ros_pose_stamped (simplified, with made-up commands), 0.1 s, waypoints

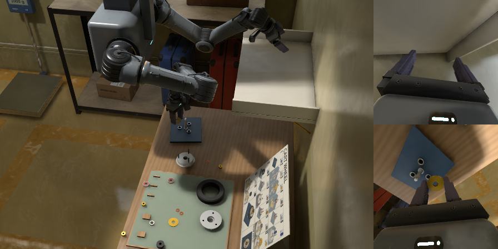R 199 18 112, 0 -1 -100, -52 -85 0, 40. L 663 244 463, 59 38 -71, -22 92 31, 94. Base. Camera 529 -1406 1459, -14 71 -69, 98 18 -2
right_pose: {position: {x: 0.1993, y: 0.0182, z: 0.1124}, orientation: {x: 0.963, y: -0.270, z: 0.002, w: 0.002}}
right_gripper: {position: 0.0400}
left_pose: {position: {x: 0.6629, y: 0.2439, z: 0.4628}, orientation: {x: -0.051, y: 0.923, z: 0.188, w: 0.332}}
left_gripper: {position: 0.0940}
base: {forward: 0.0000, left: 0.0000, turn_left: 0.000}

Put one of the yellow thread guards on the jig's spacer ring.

right_pose: {position: {x: 0.2116, y: 0.0466, z: 0.1165}, orientation: {x: 0.963, y: -0.269, z: 0.002, w: -0.002}}
right_gripper: {position: 0.0306}
left_pose: {position: {x: 0.6625, y: 0.2435, z: 0.4622}, orientation: {x: -0.051, y: 0.925, z: 0.187, w: 0.328}}
base: {forward: 0.0003, left: -0.0007, turn_left: 0.001}
